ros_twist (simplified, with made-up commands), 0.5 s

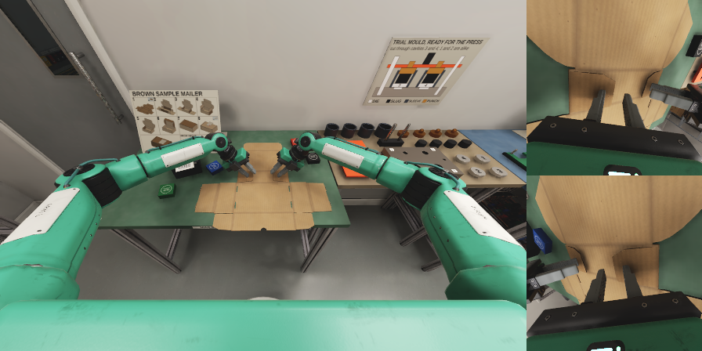R 673 -59 33, -2 58 -82, 1 -82 -58, 29. L 672 60 34, 0 -57 -82, 0 -82 57, 30. Base. Head 0 48. Camera 136 0 615, 67 0 -75, 0 -100 0

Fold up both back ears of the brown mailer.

right_twist: {linear: {x: 0.001, y: -0.091, z: 0.090}, angular: {x: -0.46, y: -0.01, z: 0.00}}
right_gripper: {position: 0.030}
left_twist: {linear: {x: -0.003, y: 0.091, z: 0.089}, angular: {x: 0.44, y: 0.00, z: 0.00}}
left_gripper: {position: 0.030}
cmd_vel: {linear: {x: 0.000, y: 0.000}, angular: {z: 0.000}}
head: {pan: 0.00, tilt: 0.00}
